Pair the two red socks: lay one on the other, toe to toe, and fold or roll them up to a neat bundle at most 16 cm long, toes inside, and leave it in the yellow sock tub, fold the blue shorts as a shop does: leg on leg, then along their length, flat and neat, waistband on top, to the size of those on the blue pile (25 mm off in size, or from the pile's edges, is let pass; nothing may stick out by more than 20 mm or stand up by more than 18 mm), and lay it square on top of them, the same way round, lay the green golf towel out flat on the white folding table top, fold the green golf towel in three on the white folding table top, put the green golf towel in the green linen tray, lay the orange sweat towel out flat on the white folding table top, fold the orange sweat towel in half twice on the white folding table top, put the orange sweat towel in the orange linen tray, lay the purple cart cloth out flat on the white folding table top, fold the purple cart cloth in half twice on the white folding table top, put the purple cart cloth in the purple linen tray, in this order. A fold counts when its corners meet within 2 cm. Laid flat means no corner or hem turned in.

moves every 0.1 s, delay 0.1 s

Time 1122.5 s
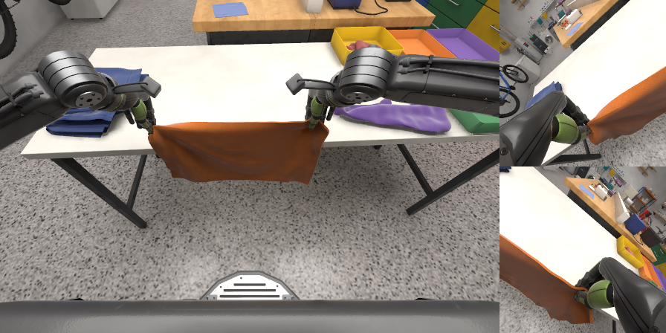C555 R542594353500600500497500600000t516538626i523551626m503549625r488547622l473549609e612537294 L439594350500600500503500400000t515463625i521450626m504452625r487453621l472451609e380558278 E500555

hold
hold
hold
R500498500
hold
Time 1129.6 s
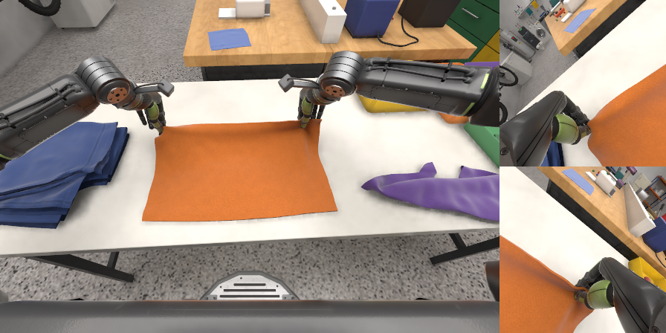C555 R542607367500600491497509600000t516538626i523551626m503549625r488547622l473549609e604544302 L438607363500600492503492400000t515463625i521450626m504452625r487453621l472451609e387563286 E500555

R500517510497500500500 L500517510497500500500
R500517509 L500517509
R501516507499500500500 L500515507499500500500
R501513505 L500512505
R500509503 L500509503
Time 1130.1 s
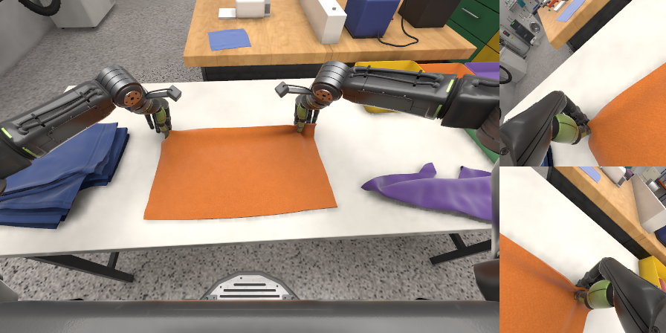C555 R541617373500599486497514599000t516538626i523551626m503549625r488547622l473549609e599548305 L438617368500599487503487401000t515463625i521450626m504452625r487453621l472451609e391567289 E500555

R500506501 L501506502
hold
L500500499
hold
hold
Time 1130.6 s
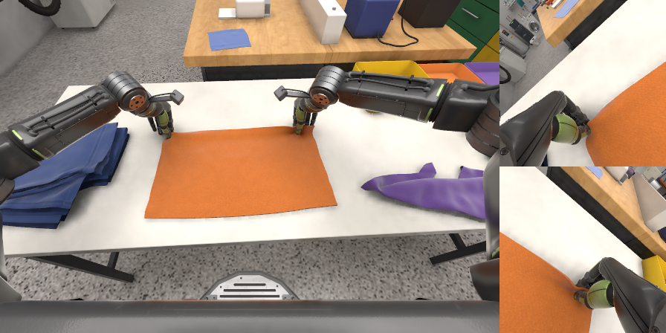C555 R541620374500599486497514599000t516538626i523551626m503549625r488547622l473549609e598550306 L438621370500599487503487401000t515463625i521450626m504452625r487453621l472451609e392568290 E500555

R501500501 L500499500
R501500502501500500500t500516494i498492497m501498498r500502500l500502500 L500499502501500500500t501486495i500507497m500500499r500498500l500498500
R500499503503500500500t499504498i499504500m501507500r499510501l498511501 L501499503503500500500t500497498i500496500m500492500r500490501l499493501
R500499503504500500500t499502498i498503499m501506500r500508500l500508500 L501499503503500500500t500500499i500495500r500489501l500492500
R501499504504500500500t498488499i499515499m500518500r500515500l499516500 L500498504504500500500t500511499i500482500m500482501r500482500l500481500
R501498505504500500500t499494499i499506498m500508500r500505499l501505499 L500498505504500500500t501502499i500490499m500494501r500495499l501494500
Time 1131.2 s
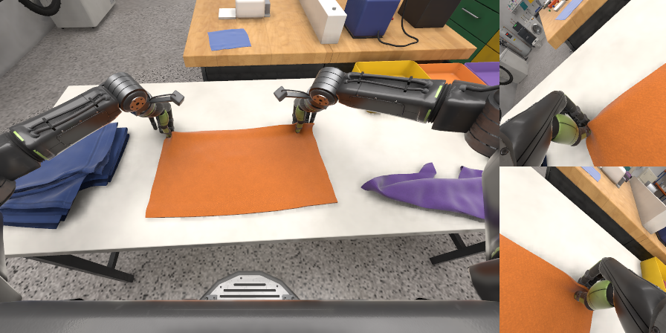C555 R541621376500599490497510599000t516539625i522555626m504553625r487554622l472556610e598550306 L438621371500599490503490401002t514465625i521449626m504447624r487446622l471445609e392569290 E500555

R501498505504500500500t499483500i499516499m500514500r500512499l500511500 L500499505504500500500t500514499i500481497m500486500r501492499l500488500
R500499504504500500500t500495500i500505500m500504500r500506500l501505500 L500498505504500500500t500502500i500495499m500497500r500497500l501497500
R500499504504501500500t500486500i500514501m500514500r501512500l499516500 L500498504504500500500t500514500i500486500m500486500r500486500l499485500
R500499503504500500500t500496500i500504501m500505500r500507500l500508500 L500498503503499500500t500505500i500496501m500495500r500492500l501493500
R500499502t500490500i500510500m500510500r500511500l500512499 L500499502502499500500t500511500i500490500m500489500r500489500l500488500
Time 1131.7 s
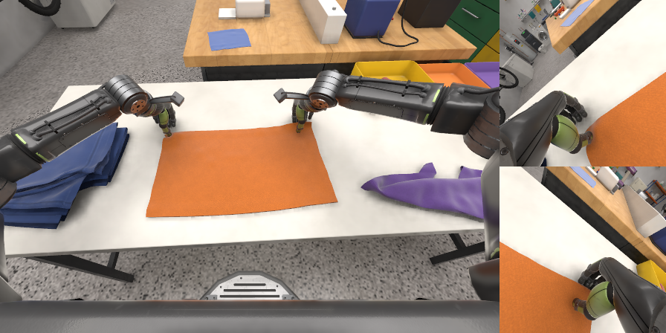C555 R541620379500600497497503600030t515524624i521570625m504569625r487568622l472570610e598551306 L438620374500600497503497400028t515475624i521431625m504432625r487433622l472430610e392569290 E500555

R501499501501500500500r500509500 L500499501502500500500i500494500r500492500
Ri500505500m500505500 Lr500494500
Rr500503500
R500498499501500500500
hold
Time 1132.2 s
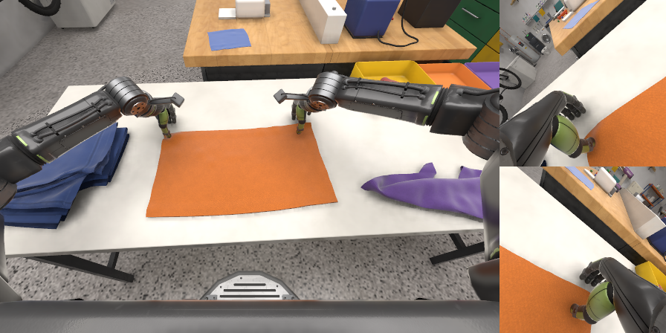C555 R541620380500600499497501600050t515515624i521580626m504579625r488580622l472582609e598551306 L438620375500600500503500400049t515485624i521421625m504421625r487421622l472419610e392570289 E500555

hold
R501495500i500499500 L500495499
R501490500t500502500r500499500l500499500 L500490500t500498500r500503500l500503500
R501485500t500501500m500499500 L501484500t500499500i500501500m500501500r500501500l500501500
R500482500m500499500r500498500e500489500 L501481500t500499500i500500501r500503500l500503500e499490503
